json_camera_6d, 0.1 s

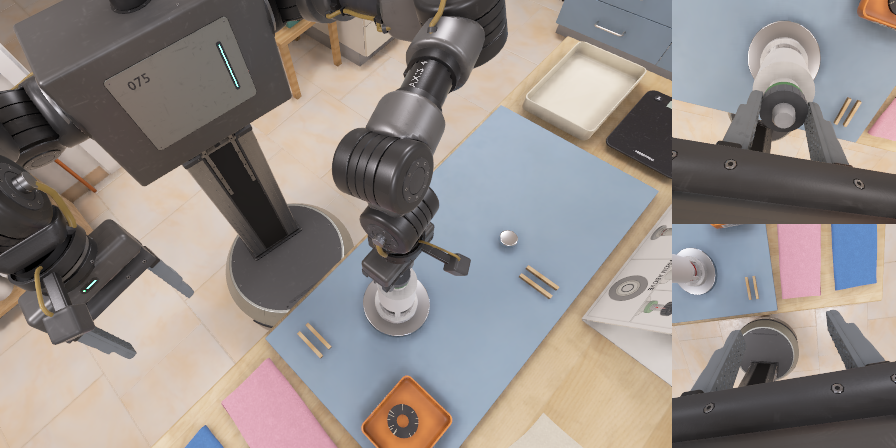R -214 110 470, 32 57 75, -64 72 -28, 80. L 102 81 660, 13 45 88, -66 70 -26, 42. Base. Camera 840, -12 -45 -88
{"right": {"position": [-0.214, 0.110, 0.470], "rotation": [0.702, 0.391, -0.595, -0.636, 0.720, -0.278], "gripper": 0.080}, "left": {"position": [0.102, 0.081, 0.660], "rotation": [0.738, 0.552, -0.388, -0.663, 0.702, -0.261], "gripper": 0.042}, "base": [0.000, 0.000, 0.000]}

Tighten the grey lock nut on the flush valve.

{"right": {"position": [-0.215, 0.110, 0.470], "rotation": [0.702, 0.391, -0.595, -0.636, 0.720, -0.277], "gripper": 0.080}, "left": {"position": [0.102, 0.081, 0.660], "rotation": [0.745, 0.545, -0.385, -0.655, 0.708, -0.265], "gripper": 0.064}, "base": [0.000, 0.000, 0.000]}
